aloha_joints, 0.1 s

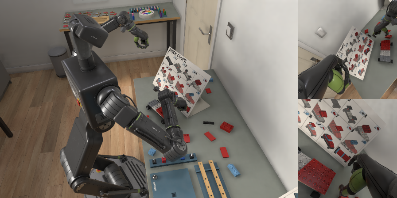R joints 37 41 -58 123 22 -84 59, 435 -129 91, 1 0 -100, 100 10 1, 44, tips 15 6 122, 15 85 119, 6 44 74, -10 40 66, -21 39 59. L joints 63 66 -37 113 89 -82 2, 445 270 324, 0 -1 -100, -77 64 -1, 0, tips 17 -42 106, 20 -51 108, 7 -45 64, -10 -42 57, -21 -42 52. Torso joints 466. Base. Camera -157 -867 1061, 35 65 -68, 85 -52 -5
[1.092, 1.155, -0.641, 1.980, 1.560, -1.437, 0.036, 0.00, 0.017, -0.042, 0.106, 0.020, -0.051, 0.108, 0.007, -0.045, 0.064, -0.010, -0.042, 0.057, -0.021, -0.042, 0.052, 0.652, 0.711, -1.014, 2.146, 0.380, -1.462, 1.031, 0.45, 0.015, 0.006, 0.122, 0.015, 0.085, 0.119, 0.006, 0.044, 0.074, -0.010, 0.040, 0.066, -0.021, 0.039, 0.059, 0.466, 0.000, 0.000, 0.000]

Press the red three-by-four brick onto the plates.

[1.092, 1.155, -0.641, 1.980, 1.560, -1.437, 0.036, 0.00, 0.021, -0.062, 0.091, 0.023, -0.032, 0.093, 0.007, -0.045, 0.064, -0.010, -0.042, 0.057, -0.022, -0.042, 0.052, 0.686, 0.791, -0.956, 2.030, 0.514, -1.305, 0.895, 0.31, 0.016, 0.016, 0.107, 0.016, 0.075, 0.107, 0.006, 0.044, 0.074, -0.010, 0.040, 0.066, -0.021, 0.039, 0.059, 0.466, 0.000, 0.000, 0.000]
